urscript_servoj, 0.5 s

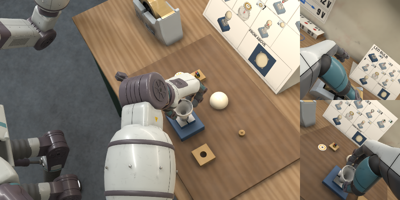R joints 105 68 -60 134 65 -77 47, 624 -217 110, 0 0 -100, 95 30 0, 47, tips 22 24 153, 34 90 155, 9 90 154. L joints 56 34 11 138 45 -84 91, 680 257 223, 50 -77 -40, -81 -58 10, 119, tips 21 13 152, 30 -130 154, 6 -130 154. Torso joints 280. Camera 460 -693 957, 9 53 -84, 92 -37 -14
servoj([1.8359, 1.1855, -1.0388, 2.3377, 1.1387, -1.3478, 0.8134]) # right
rq_move(155) # right
set_thumb([0.022, 0.024, 0.153]) # right
set_index([0.034, 0.090, 0.155]) # right
set_middle([0.009, 0.090, 0.154]) # right
servoj([0.9769, 0.5979, 0.1847, 2.4002, 0.7921, -1.4663, 1.5816]) # left
rq_move(0) # left
set_thumb([0.021, 0.013, 0.152]) # left
set_index([0.030, -0.130, 0.154]) # left
set_middle([0.006, -0.130, 0.154]) # left
set_torso([0.280])

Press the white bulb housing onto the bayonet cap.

servoj([1.8357, 1.1852, -1.0390, 2.3374, 1.1396, -1.3481, 0.8131]) # right
rq_move(146) # right
set_thumb([0.022, 0.022, 0.153]) # right
set_index([0.035, 0.093, 0.155]) # right
set_middle([0.009, 0.093, 0.155]) # right
